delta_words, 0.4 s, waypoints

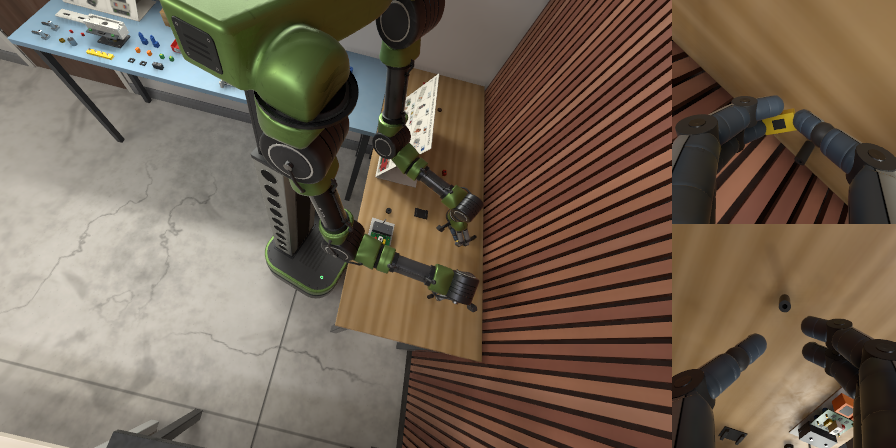R 481 943 172, 0 100 0, -91 0 -41, 27, tips 0 -23 145, 12 22 147, -12 22 147. L 603 1002 385, 40 82 -42, -17 51 84, 13, tips 0 16 144, 12 -9 143, -12 -20 147. Base. Camera 1069, 10 91 40, 99 -11 0

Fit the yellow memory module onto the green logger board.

R right 0 open 1t500500500i500501500m500500500 L left 42 up 24 near 34 tipnear 22 ccw 31 tipright 2 close 13t500493498i500499500m500514495 B500500500
